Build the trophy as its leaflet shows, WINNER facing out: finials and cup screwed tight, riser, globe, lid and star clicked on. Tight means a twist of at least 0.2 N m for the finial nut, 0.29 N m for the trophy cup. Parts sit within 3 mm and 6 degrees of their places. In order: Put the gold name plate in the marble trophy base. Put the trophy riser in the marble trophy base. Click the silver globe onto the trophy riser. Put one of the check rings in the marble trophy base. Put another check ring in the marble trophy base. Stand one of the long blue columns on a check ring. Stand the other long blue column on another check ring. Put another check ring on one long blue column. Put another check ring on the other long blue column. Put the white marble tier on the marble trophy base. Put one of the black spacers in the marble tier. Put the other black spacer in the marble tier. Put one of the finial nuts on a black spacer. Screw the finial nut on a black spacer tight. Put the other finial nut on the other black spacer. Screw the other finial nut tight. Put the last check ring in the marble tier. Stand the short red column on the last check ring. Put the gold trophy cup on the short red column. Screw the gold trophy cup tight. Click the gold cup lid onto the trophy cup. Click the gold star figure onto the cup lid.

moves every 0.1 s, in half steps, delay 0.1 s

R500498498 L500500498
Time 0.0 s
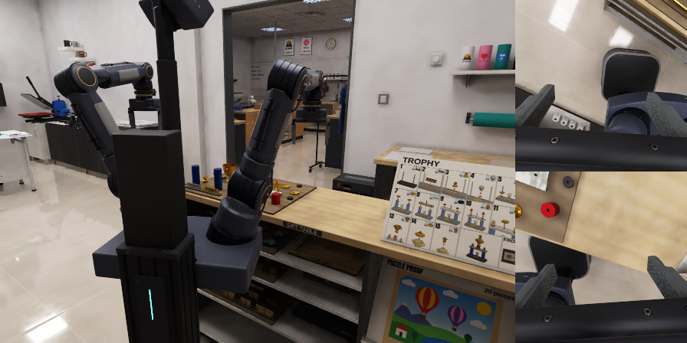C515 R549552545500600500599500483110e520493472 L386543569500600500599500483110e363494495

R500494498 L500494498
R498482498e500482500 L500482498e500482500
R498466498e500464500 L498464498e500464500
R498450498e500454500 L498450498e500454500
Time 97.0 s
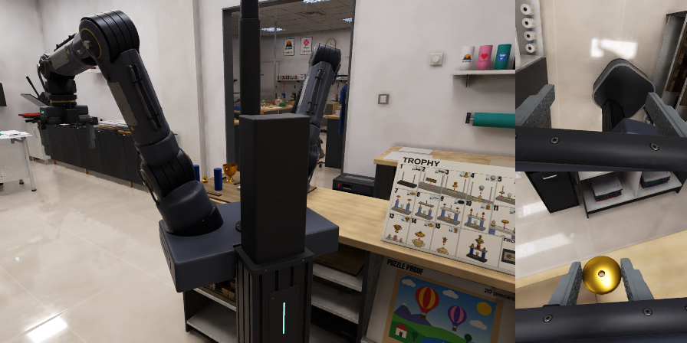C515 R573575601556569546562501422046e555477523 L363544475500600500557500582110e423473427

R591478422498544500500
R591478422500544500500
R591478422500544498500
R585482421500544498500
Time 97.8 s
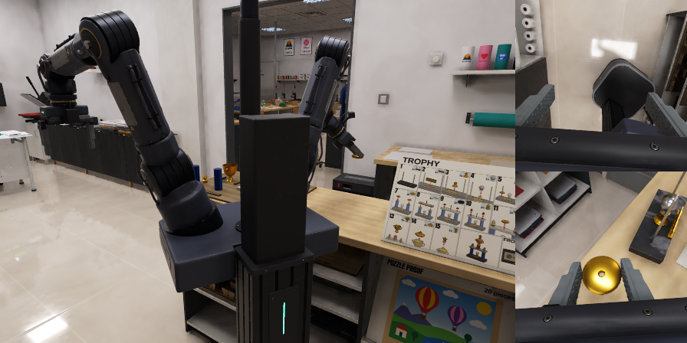C515 R608568571572569506508500400046e558474511 L363544475500600500557500582110e423473427

R589484422500544500500
R587486424498542500500
R585488425500542500500
R577490429500542500500
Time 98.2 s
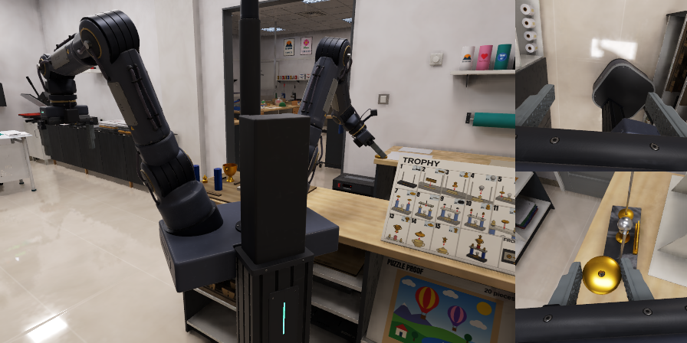C515 R627565555570569484477500403046e558474511 L363544475500600500557500582110e423473427

R568496434500534498500
R557504445500520498500
R540516461
R520526482
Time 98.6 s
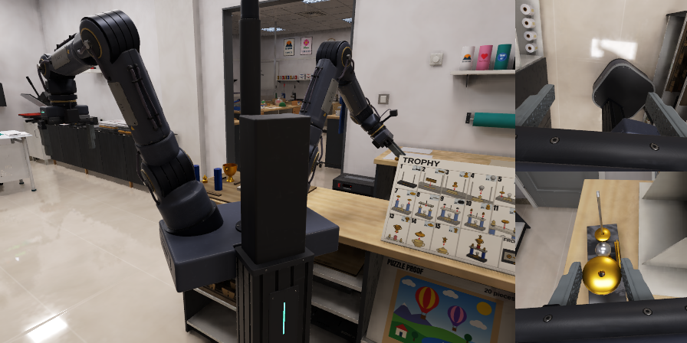C515 R641566542566569470458501409046e560476516 L363544475500600500557500582110e423473427

R507524495
R500512500
hold
hold
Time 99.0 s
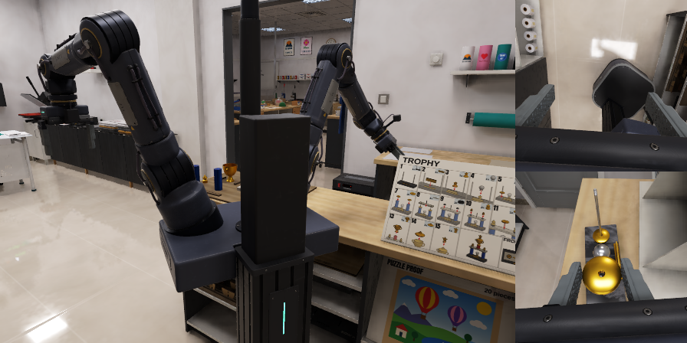C515 R642569541566569470458501409046e561477518 L363544475500600500557500582110e423473427

hold
hold
hold
R500500500
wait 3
R500504500
R502508500
R502510498
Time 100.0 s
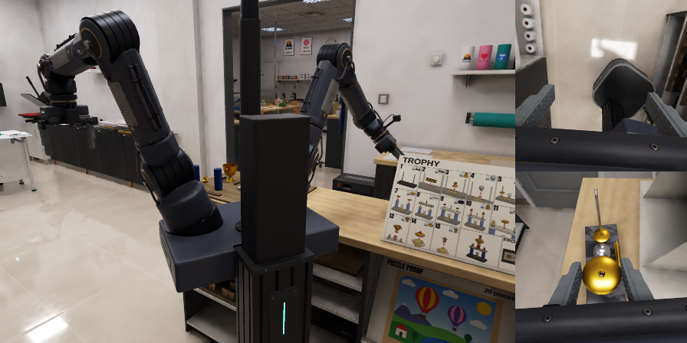C515 R642570542566569470458501409046e561477519 L363544475500600500557500582110e423473427

R502510498
R500510498
R498510498
R498506498
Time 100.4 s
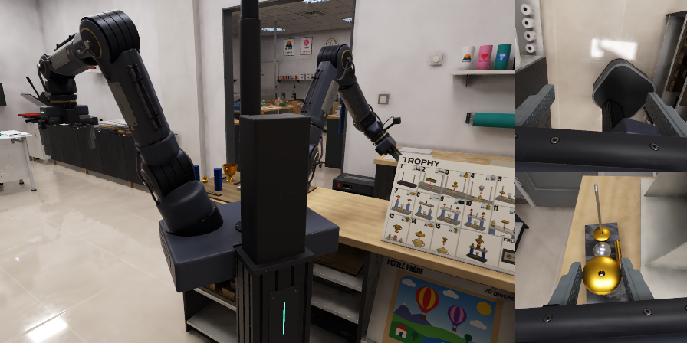C515 R642572542566569470458501409046e562478521 L363544475500600500557500582110e423473427

hold
hold
R500530498
R500560500
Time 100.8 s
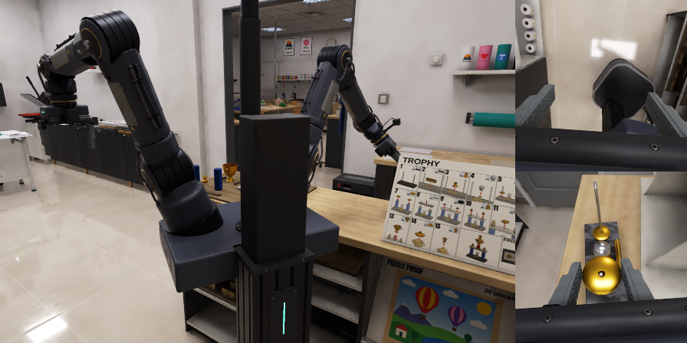C515 R642573542566569470458501409046e562478521 L363544475500600500557500582110e423473427

R500586498
R498596498
R498604496e530556569
R499602494
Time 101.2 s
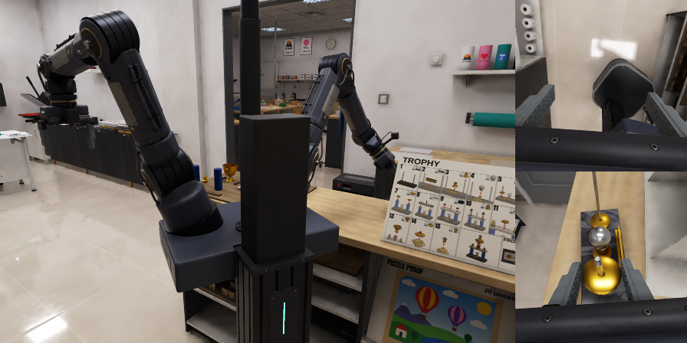C515 R642589542566569470458500409047e566485533 L363544475500600500557500582110e423473427

R499590492
R497580492
R499558494
R499538494
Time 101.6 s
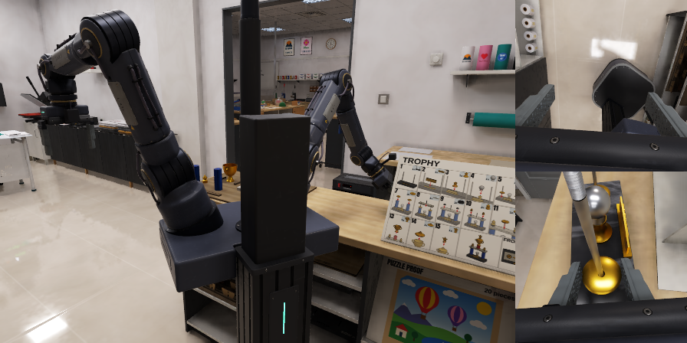C515 R642608542567569471458501409047e570498545 L363544476500600500557500582110e423473427

R501520494
hold
hold
hold
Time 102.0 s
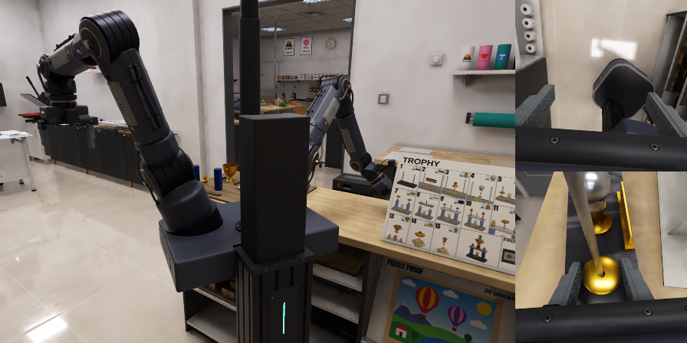C515 R642612542566569471458501409046e571501548 L363544475500600500557500582110e423473427

R499504494500500502514
R499504494500500502513
hold
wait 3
R498490502
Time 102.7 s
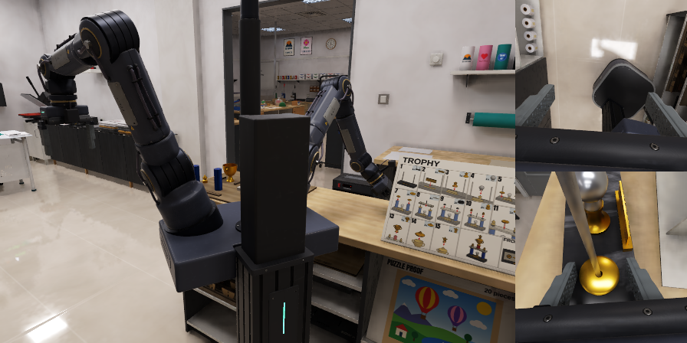C515 R642613541566569470458500409059e571502548 L363544475500600500557500582110e423473427

R493472505
R471458513502498500500
R440458523502492502500
R411466534502484504500
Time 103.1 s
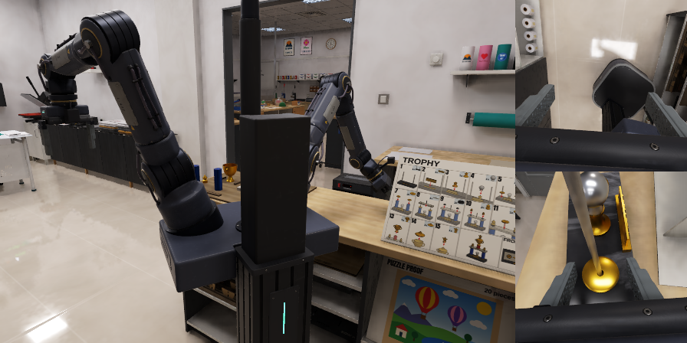C515 R638607543566570471459501409059e567494544 L363544475500600500557500582110e423473427

R400474537501478506500
R394478541501476508500
R394480541501476508500
R396482541501476508500
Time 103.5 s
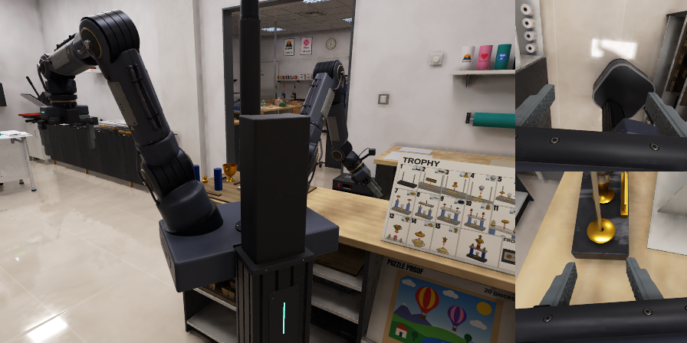C515 R620602550566572481472500404059e561487540 L363544475500600500557500582110e423473427

R394486541501476508500
R392488540501476508492
R390488540501476508500
R392486540501476508500
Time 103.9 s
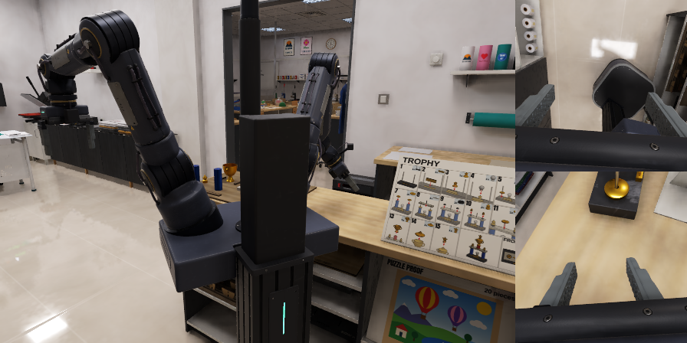C515 R597599558565576493489500401059e555482534 L363544475500600500557500582110e423473427

R392484542501476508500
R390486544499476508500
R391492546497476508500e483500511
R387494548499474508500
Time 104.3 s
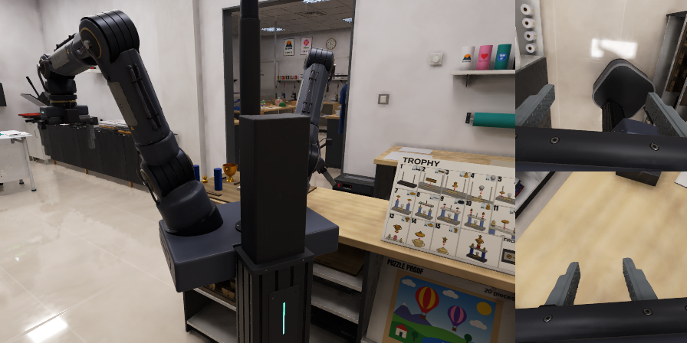C515 R575596567561579504506501400051e551479532 L363544475500600500557500582110e423473427

R387494546499474510500
R390490542499476510500
R390486542497476508500
R392486540497476508500
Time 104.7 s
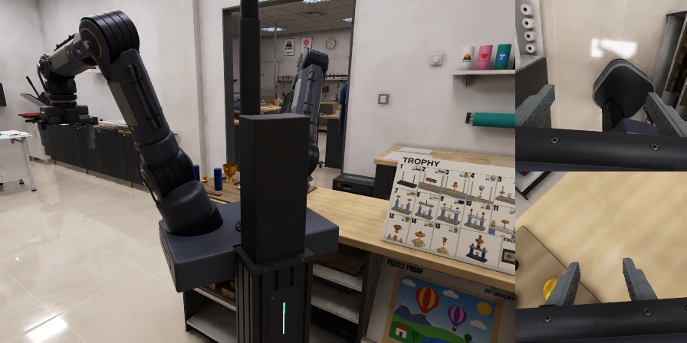C515 R551595577554583514525500403051e546480536 L363544475500600500557500582110e423473427

R392488540497476508500
R394488541497476508500
R396484541497474508500
R398482537497476508500
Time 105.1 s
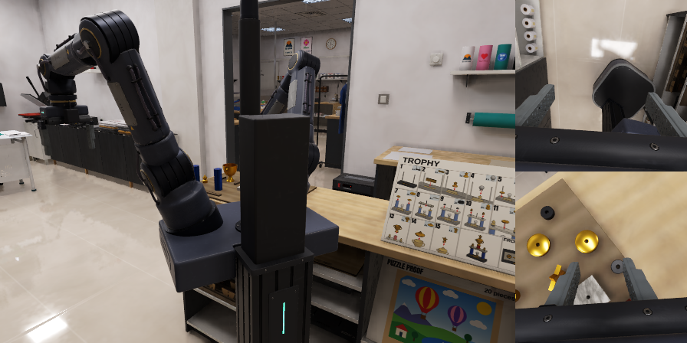C515 R528592586547586521541500409051e539482540 L363544475500600500557500582110e423473427

R396484535497476508500
R392488536495476508500
R394490539495476508500e465524533
R396490541495474508500e465528533
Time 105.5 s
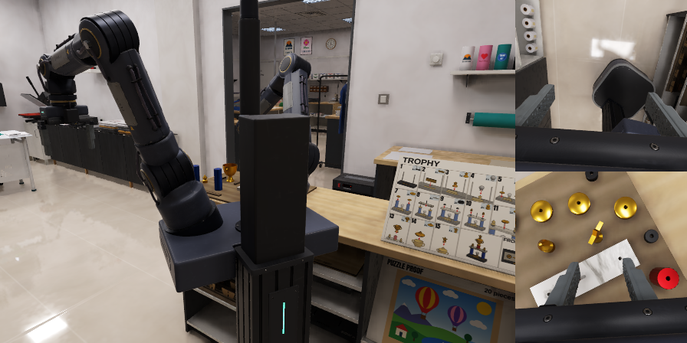C515 R506589593538589526556500417051e531484545 L363544475500600500557500582110e423473427

R398490541495474508500e461530531
R392490540495474508500e453532532
R390490538495476506500e449536532
R390494536495476506500
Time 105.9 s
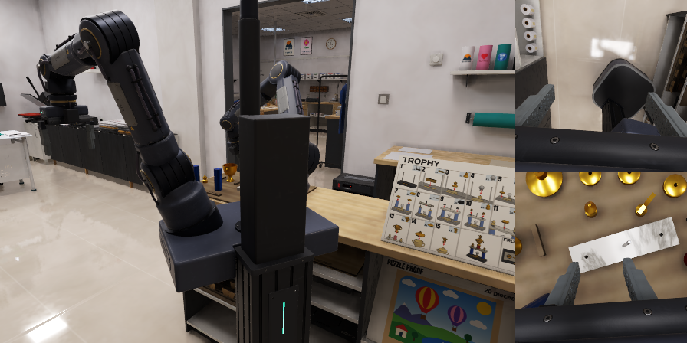C515 R484587602529592528570500429051e523491552 L362544475500600500557500582110e423473426

R390496534495476506500
R395498531495478506500
R411502526498484504500
R436510518
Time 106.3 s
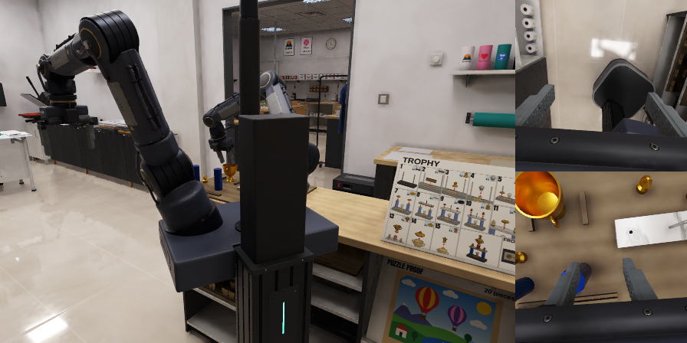C515 R461586609521594528581499441051e511500557 L362544475500600500557500582110e423473426

R465520511500496502500
R488520505
R500510502
R502502498
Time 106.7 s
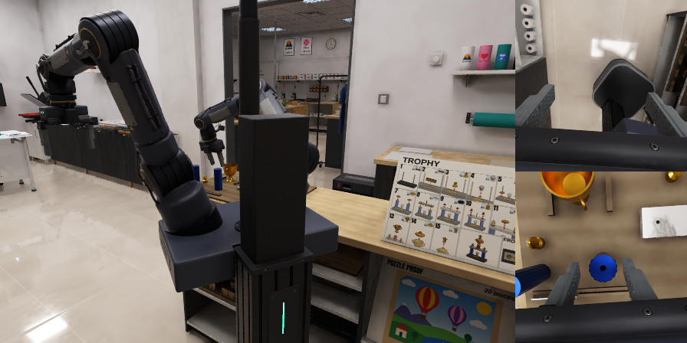C515 R451590612519594528583499445051e503506559 L362544475500600500557500582110e423473426

hold
hold
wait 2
R504498498
hold
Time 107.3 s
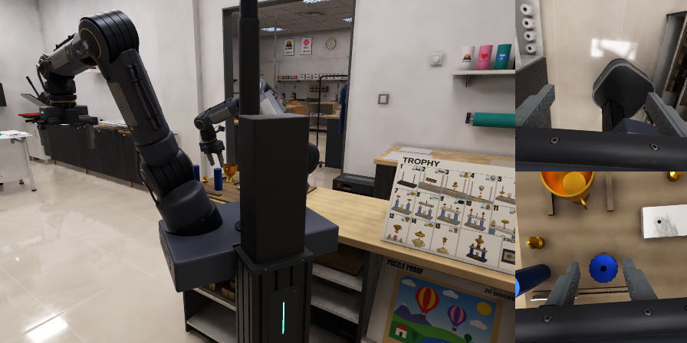C515 R451590612519594528583500445051e503506559 L362544475500600500557500582110e423473426

R504498498
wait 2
R504514498
R504530498
R504538496502502500500
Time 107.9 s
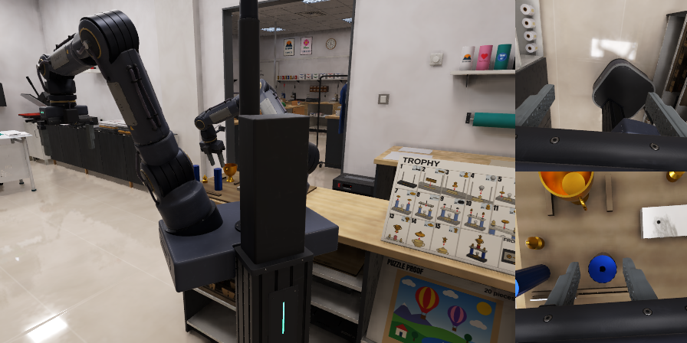C515 R451591612519594529583500445051e503506559 L362544475500600500557500582110e423473426

R502532496
R502528496e499516510
R502522498
R504512498
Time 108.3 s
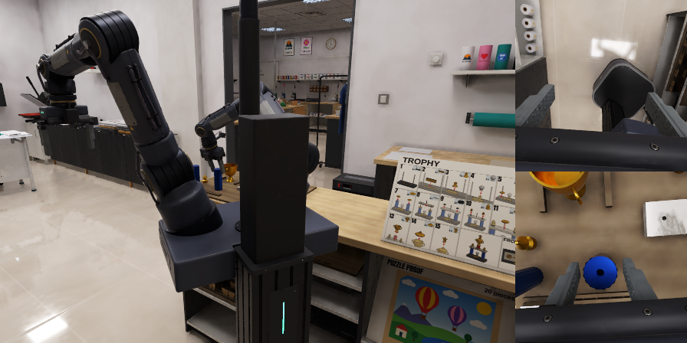C515 R452598612519594529583500444051e502509561 L362544475500600500557500582110e423473426

hold
hold
R502498500500500500460
R502500500500500500460
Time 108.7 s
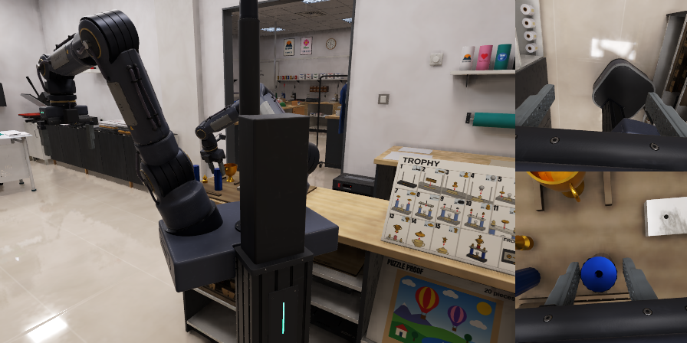C515 R452600611519594529583500444051e502509561 L362544475500600500557500582110e423473426

R502500498500500500460
R502498498
hold
R502498500500500502460
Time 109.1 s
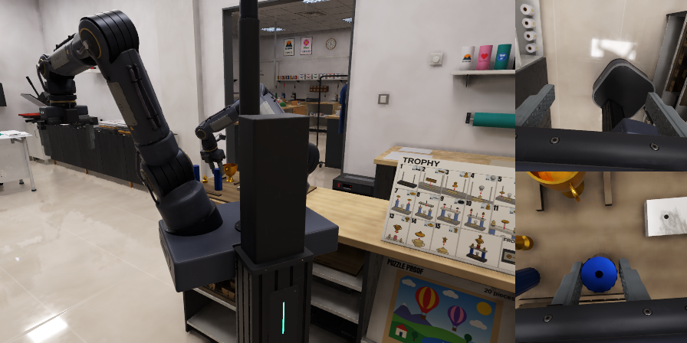C515 R452600611519594529583500444037e502510561 L362544475500600500557500582110e423473426

R502498500500500502490
R502498498500500500490
R502496498500500500490
R502480498
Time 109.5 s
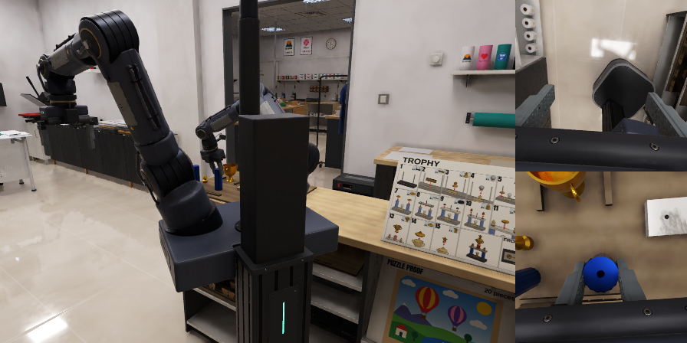C515 R452600612519594529583500444036e503509561 L362544475500600500557500582110e423473426

R502462496
R500458496
R502468496
R502482500
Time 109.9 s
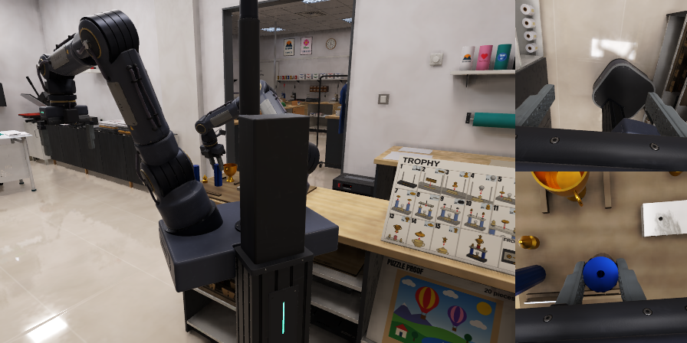C515 R452593611519594529583501444036e504506560 L362544475500600500557500582110e423473426

hold
hold
hold
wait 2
R523480492
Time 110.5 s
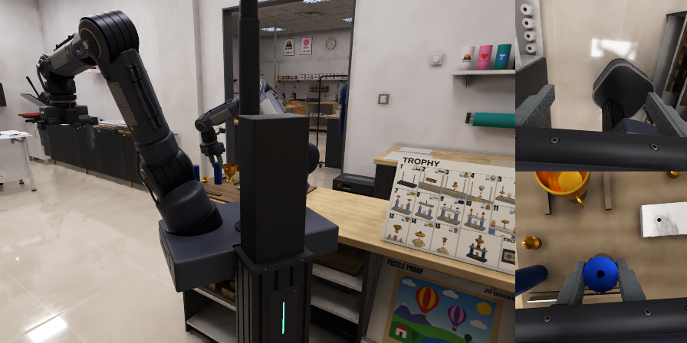C515 R452592611519594529583501444036e504506560 L362544475500600500557500582110e423473426

R546462482
R571450470500506500500
R588452462500514500500
R598456459500518500500
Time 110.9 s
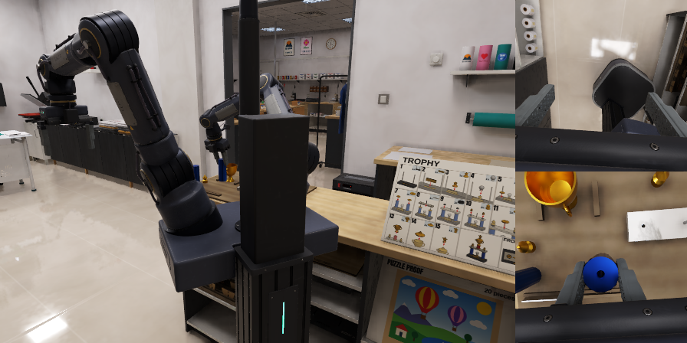C515 R460586608519594529582501443036e511499557 L362544475500600500557500582110e423473426

R600460461498518500500
R604460463498518498500e574456461
R602460465498518498500e572460458
R602460463500518500500e569462450
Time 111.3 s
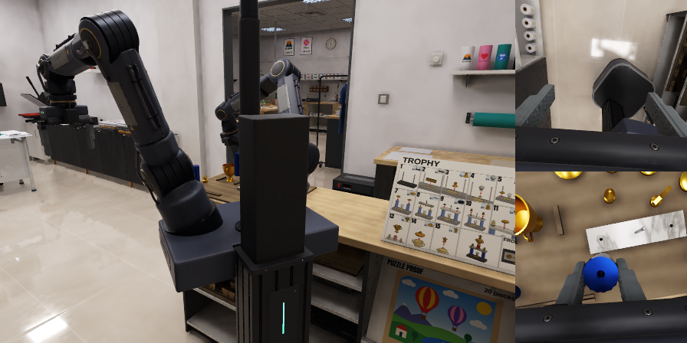C515 R480578600522594526575501434036e527487548 L362544475500600500557500582110e423473426

R604460459500520500500
R604464459500518500500
R600466461498518498500
R602466463498518500500
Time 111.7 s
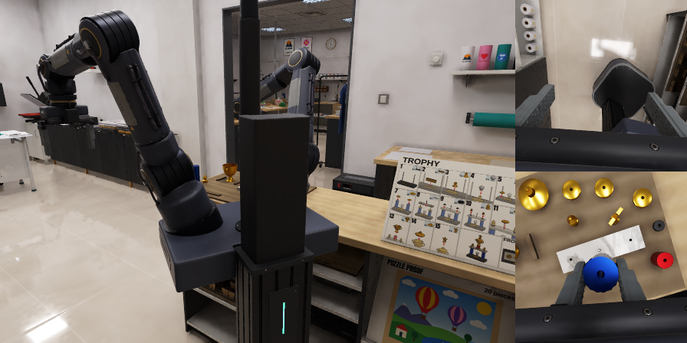C515 R501570593525594524566501425036e541479536 L363544475500600500557500582110e423473427

R604466465500518500500
R608466462500518500500
R612466458500518498500
R608468460498518498500
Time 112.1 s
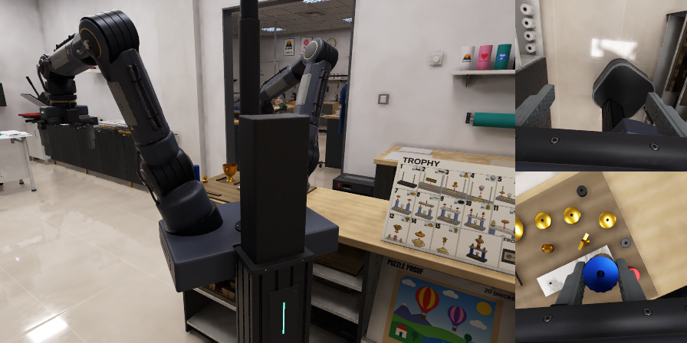C515 R522563585528594520555501417036e552474520 L362544476500600500557500582110e423473427

R606470461498518500500
R602472463500518500500
R604472459500518500500
R602474457500518498500
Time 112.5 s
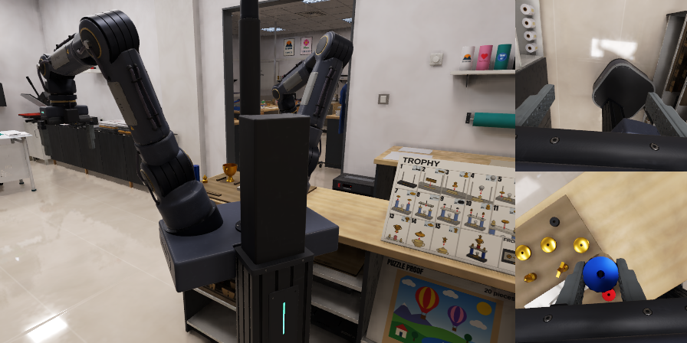C515 R544557578530594516544501410036e558472503 L363544475500600500557500582110e423473427

R602478457500518498500
R600480457500518500500
R602478457500518500500
R602478459500518498500
